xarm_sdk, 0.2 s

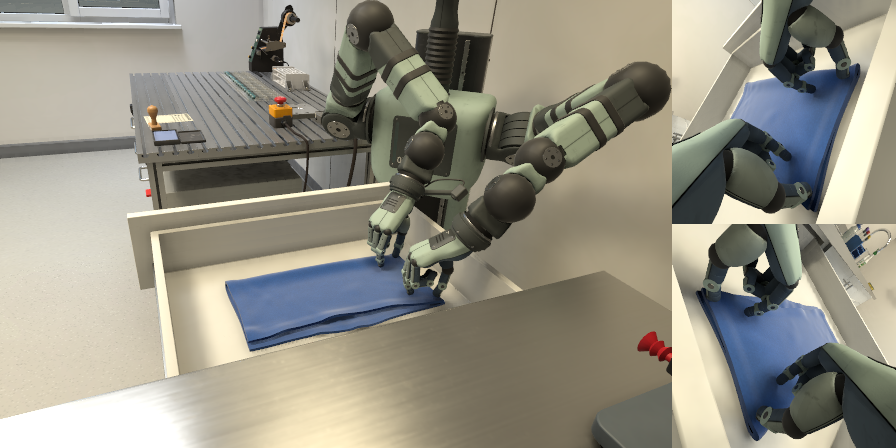R 444 27 789, -1 0 -100, 94 -35 -1, 18, tips 13 18 104, 13 61 105, 5 37 62, -9 34 55. L 518 110 789, 0 -1 -100, -34 94 -1, 18, tips 12 -18 105, 13 -60 105, 6 -37 62, -8 -34 56. Camera 1155 200 1221, -83 -32 -45, -38 92 4
right.set_servo_cartesian([444.3, 27.5, 789.1, -179.7, 0.3, 69.7])
right.set_gripper_position(192)
right.move_thumb(12.8, 17.8, 104.1)
right.move_index(12.8, 60.6, 105.5)
right.move_middle(5.5, 36.7, 62.0)
right.move_ring(-8.5, 33.6, 55.5)
left.set_servo_cartesian([517.7, 109.6, 788.8, -179.5, -0.1, -160.4])
left.set_gripper_position(187)
left.move_thumb(12.4, -18.1, 104.6)
left.move_index(12.6, -60.3, 105.3)
left.move_middle(5.5, -36.6, 62.0)
left.move_ring(-8.5, -33.8, 55.5)

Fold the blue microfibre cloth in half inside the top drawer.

right.set_servo_cartesian([444.1, 27.7, 785.4, -179.7, 0.3, 69.8])
right.set_gripper_position(193)
right.move_index(12.7, 60.8, 105.5)
right.move_middle(4.6, 36.7, 62.2)
right.move_ring(-7.7, 33.6, 55.6)
left.set_servo_cartesian([517.2, 109.1, 785.2, -179.5, -0.1, -160.4])
left.set_gripper_position(190)
left.move_thumb(12.2, -17.9, 104.6)
left.move_index(12.2, -60.9, 105.5)
left.move_middle(5.5, -36.6, 62.1)
left.move_ring(-8.5, -33.8, 55.6)
